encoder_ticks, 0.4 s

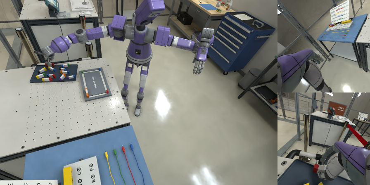R joints 86 70 -75 36 -128 89 -42, 316 -772 56, 11 -32 -94, -95 -32 0, 27, tips 14 26 125, 24 68 126, 6 68 126, -10 40 66. L joints 42 85 26 108 88 -101 15, 377 442 351, 0 0 -100, -100 0 0, 96, tips 15 12 123, 21 -106 124, 4 -106 125, -13 -107 122. Torso joints 472. Base. Camera 1262 129 978, -66 -3 -75, -17 98 11
3029,2842,1194,2456,588,3059,1565,27,14,26,125,24,68,126,6,68,126,-10,40,66,2520,3011,2346,3272,3049,901,2223,96,15,12,123,21,-106,124,4,-106,125,-13,-107,122,472,0,0,2048

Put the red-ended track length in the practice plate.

2996,2811,1194,2407,603,3018,1568,18,15,30,125,24,64,125,6,64,125,-10,40,65,2520,3010,2347,3272,3049,900,2223,96,15,12,123,21,-106,124,4,-106,125,-13,-107,122,472,0,0,2048
